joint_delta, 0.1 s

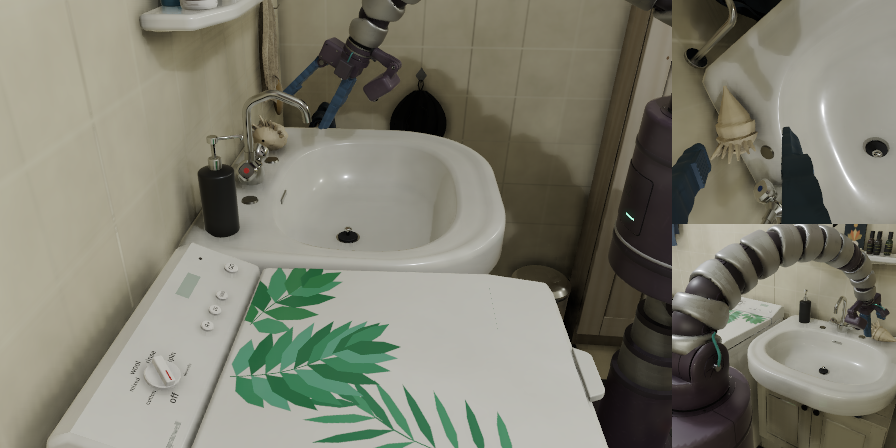R joints -1 21 14 12 -7 14 -96, 792 -214 936, 44 -8 -90, -86 27 -44, 96. Torso joints 229. Camera 606 1110 1395, 10 -87 -48, -99 -11 -1

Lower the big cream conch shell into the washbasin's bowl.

R511508497491537493416500
